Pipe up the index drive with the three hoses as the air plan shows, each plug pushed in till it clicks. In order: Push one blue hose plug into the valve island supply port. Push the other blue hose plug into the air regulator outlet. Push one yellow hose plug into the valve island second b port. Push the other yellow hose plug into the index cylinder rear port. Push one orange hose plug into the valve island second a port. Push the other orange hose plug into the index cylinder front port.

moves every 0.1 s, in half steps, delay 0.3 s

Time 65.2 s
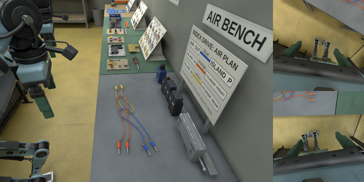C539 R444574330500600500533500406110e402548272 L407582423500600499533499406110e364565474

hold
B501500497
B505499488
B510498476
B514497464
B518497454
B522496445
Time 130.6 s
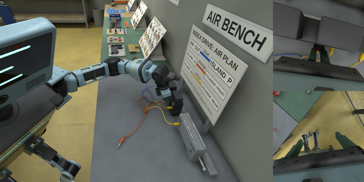C539 R436574246500600500460500408110e365548232 L553653414532595505514500401012e473618452

L497498500500500500518
hold
hold
hold
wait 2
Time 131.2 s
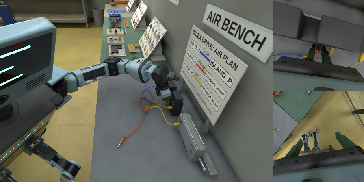C539 R436574246500600500460500408110e365548232 L553653414532595505514500401028e472618452

L491484497500506500500
L480464495500512500500
L466450486500518500500
L456448474500526500500
L454462464500532500500
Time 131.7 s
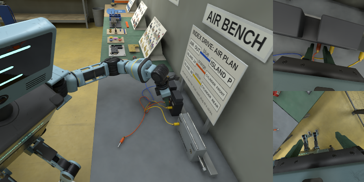C539 R436574246500600500460500408110e365548232 L552651414533594504512500401030e472618452

L459482459500534500500
L461498459499536501500
L461502457499538501500e492494509
L463504455500538500500
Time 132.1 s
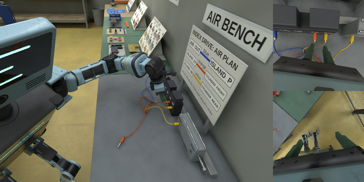C539 R436574246500600500460500408110e365548232 L543641408534594498493500400030e469616455

L463504455500536500500
L461504454499536501500
L461504454499536501500
L461504457500536500500
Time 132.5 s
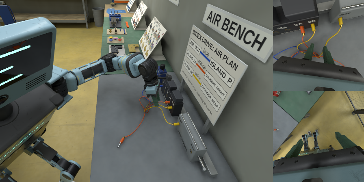C539 R436574246500600500460500408110e365548232 L535641399532594489466500406030e467615457

L461504457500538500500
L461504457499538501500
L461504457499536501500
L460504455500536500500
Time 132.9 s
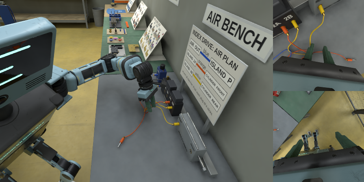C539 R436574246500600500460500408110e365548232 L526642389528594481442501419030e467616457

L460504455500536500500
L460502455500536500500e511494489
L461502457499536501500e511496489
L461504457499538501500
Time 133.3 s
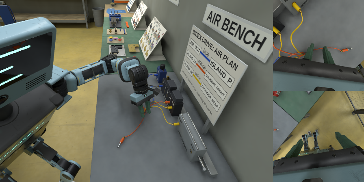C539 R436574246500600500460500408110e365548232 L518643379521594474421501438030e469617456

L460506458500538500500
L460504458500536500500
L459502457499536501500
L460502458499536501500
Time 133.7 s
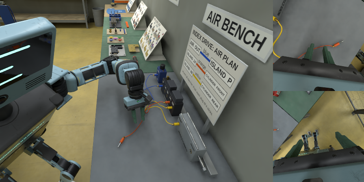C539 R436574246500600500460500408110e365548232 L509644370513594469407500462030e472616453

L460504458500536500500
L460506458500538500500
L461508459499538501500
L466514466499536501500e517504474
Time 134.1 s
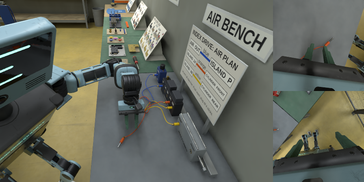C539 R436574246500600500460500408110e365548232 L501644360504594466401500489030e476618448

L473520473500534500500
L483522483500532500500
L491520494500526500500
L497512500500516500500
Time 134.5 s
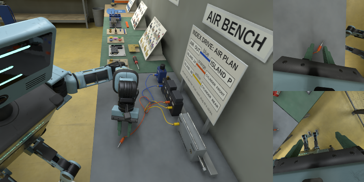C539 R436574246500600500460500408110e365548232 L492647352494594466402500517030e480619441

hold
hold
hold
L503518523
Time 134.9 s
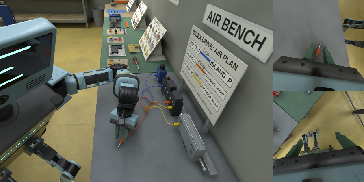C539 R436574246500600500460500408110e365548232 L490650350488594468407500536030e482621439

L506536542500502500500
L505542538499504501500
L502540521499504501500
L500538506500504500500
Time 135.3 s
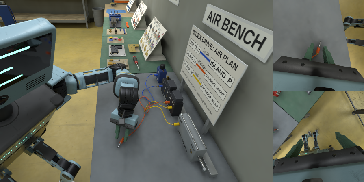C539 R436574246500600500460500408110e365548232 L490653353488594469407500536030e481622441

L499532501500504500500
L500522500500504500500
L500514500
L500508500500502500500
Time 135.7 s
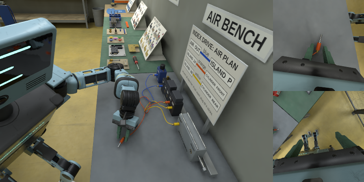C539 R436574246500600500460500408110e365548232 L491662357486594468408500539030e476625446

hold
hold
hold
L500506500500500500470
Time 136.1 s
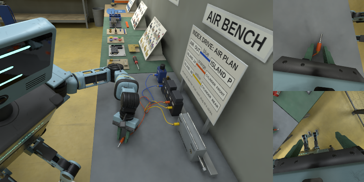C539 R436574246500600500460500408110e365548232 L491663357486594468409500541030e476626446

hold
hold
hold
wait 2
L501496499500496500500
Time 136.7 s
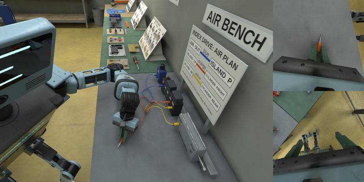C539 R436574246500600500460500408110e365548232 L491663357486594468409500541012e476626446

L504476499500492500500
L510450498500484500500e506476494
L517430494500476500500
L525434488500470500500
L530456484501466501500
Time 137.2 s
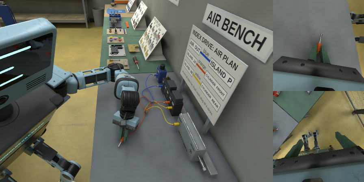C539 R436574246500600500460500408110e365548232 L492660357487594468407500537012e476625446

L535476481500464500500
L537488480500462500500
L538494478500462500500
L537498477500462500500
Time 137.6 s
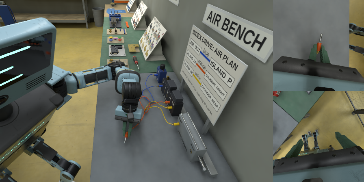C539 R436574246500600500460500408110e365548232 L497648354495594466401500514012e479620443

L537500477500462497500
L538500478500462497500e513490479
L538500478500462500500
L538500478500462500500
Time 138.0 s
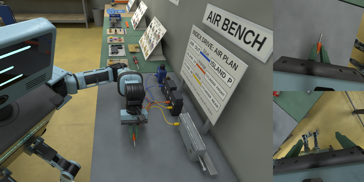C539 R436574246500600500460500408110e365548232 L505647349504594466401499485012e482620439

L535502478500464500500
L537500480500464500500
L537500480500462497500
L537500480500462497500
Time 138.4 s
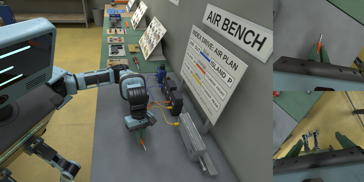C539 R436574246500600500460500408110e365548232 L514647345514594469409499458012e485619433

L538500478500462500500
L538500478500462500500
L537500480501462499500
L535500481500462497500
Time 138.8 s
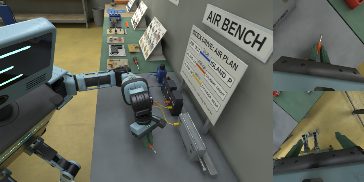C539 R436574246500600500460500408110e365548232 L522647340523594474425500434012e488618426

L535500481499462499500
L535500481500464500500e510488459
L535500481500464500500
L537502483500462497500
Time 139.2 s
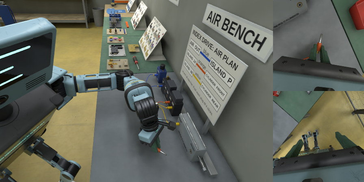C539 R436574246500600500460500408110e365548232 L530647336529594482447500415012e491618417

L538506487500462497500
L538508490500462500500
L538510493500462500500
L538512498501462499500
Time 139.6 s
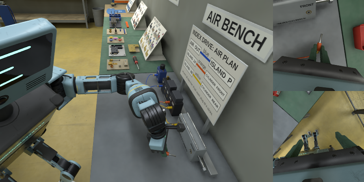C539 R436574246500600500460500408110e365548232 L538648332533594490473500404012e493616408

L535514501500466497500
L530514504499470499500
L523514505500480500500
L514510503500490500500
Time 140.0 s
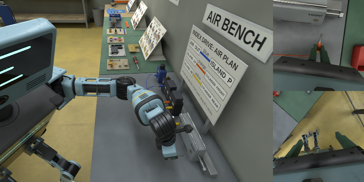C539 R436574246500600500460500408110e365548232 L546650331534594501502500400012e493616398

L508504500
hold
hold
L500500500
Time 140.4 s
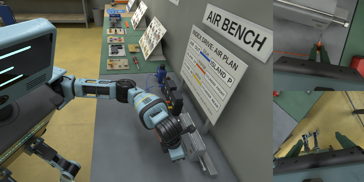C539 R436574246500600500460500408110e365548232 L551653332534594505515500401012e493617394

hold
L504500507
L511500520501502501500e500492511
L516500524500502503500
L514500517
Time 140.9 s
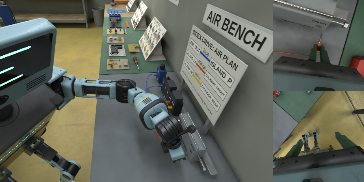C539 R436574246500600500460500408110e365548232 L551653332534594505514500401012e493617394

L513502507
L514500503
L514498500
L516498501
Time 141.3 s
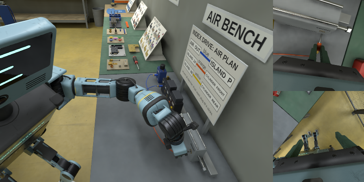C539 R436574246500600500460500408110e365548232 L554653336533594504513500401012e493616396

L517500503
L520500503
L521500504
L527500504
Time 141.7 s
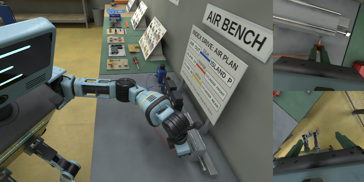C539 R436574246500600500460500408110e365548232 L557653336533594504513500401012e493616394

L527500504
L530502504
L534502505
L534502505
